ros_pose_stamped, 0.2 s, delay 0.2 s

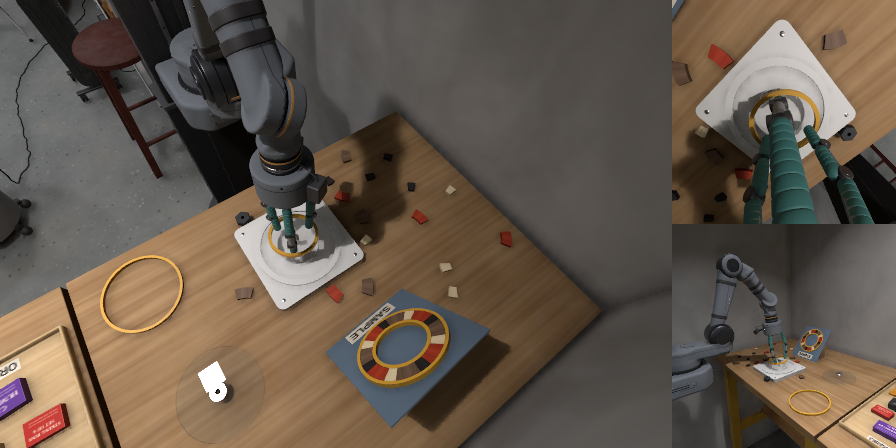R 498 -49 69, 11 -7 -99, 0 -100 7, 68. Base. Camera 785 -159 681, -37 28 -89, 57 82 2
pose: {position: {x: 0.4976, y: -0.0485, z: 0.0690}, orientation: {x: 0.998, y: 0.001, z: 0.053, w: 0.036}}
gripper: {position: 0.0680}
base: {forward: 0.0000, left: 0.0000, turn_left: 0.000}

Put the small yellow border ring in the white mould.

pose: {position: {x: 0.4988, y: -0.0418, z: 0.0475}, orientation: {x: 0.998, y: 0.000, z: 0.058, w: 0.032}}
gripper: {position: 0.0679}
base: {forward: 0.0000, left: -0.0002, turn_left: 0.000}
